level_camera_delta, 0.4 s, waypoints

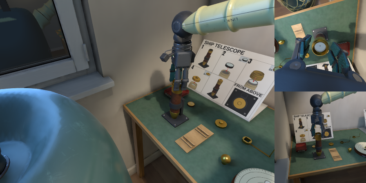R 153 368 573, -1 100 -1, -6 1 100, 63. Base. Camera 1362, -3 58 81, 100 5 0

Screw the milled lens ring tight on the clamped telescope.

R500501501501404500500 B500500500
